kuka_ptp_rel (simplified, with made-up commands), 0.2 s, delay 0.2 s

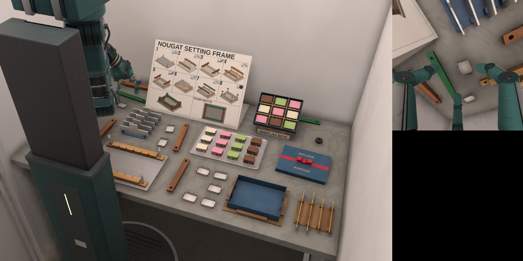R joints -32 9 111 -45 -110 -106, 415 123 70, 8 2 -100, -51 86 -2, 83, tips 0 -50 153, 43 25 153, -43 25 153. Torso joints 744. Base. Camera -795 -687 1012, 72 28 -63, 36 -93 0

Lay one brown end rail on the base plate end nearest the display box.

PTP_REL {A1 1.43, A2 5.52, A3 -8.59, A4 1.16, A5 1.99, A6 0.35}
GRIP(84.8)
